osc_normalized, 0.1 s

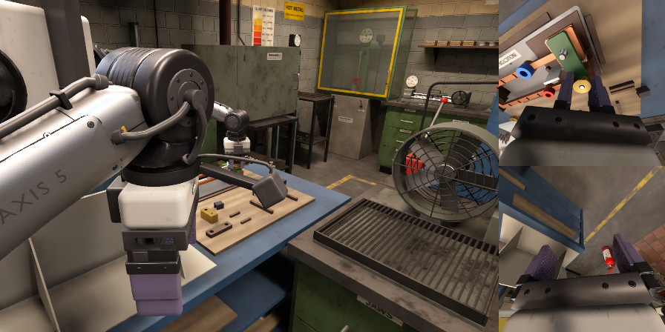R 347 -356 298, 0 0 -100, 0 -100 0, 94. L 424 477 85, 0 0 -100, 99 11 0, 28. Base. Camera 411 -615 510, 5 93 -37, 100 -5 3

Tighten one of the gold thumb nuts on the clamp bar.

[0.000, 0.000, 0.000, 0.000, 0.000, 0.000, -1.00, 0.000, 0.000, 0.000, 0.000, 0.001, -0.322, 0.55, 0.000, 0.000, 0.000]
